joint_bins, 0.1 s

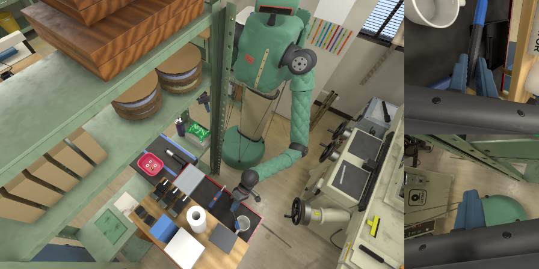R joints -42 11 13 135 -122 74 -24, 320 -241 -4, 34 63 -70, 41 -77 -49, 0. L joints 24 28 -14 101 18 -77 -87, 888 365 177, 68 6 -73, 71 -28 64, 14. Torso joints 935. Camera 1167 417 1355, -40 -35 -85, -62 79 -3

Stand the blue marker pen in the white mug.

128 128 128 128 128 128 128 0 130 119 140 126 126 120 152 0 128
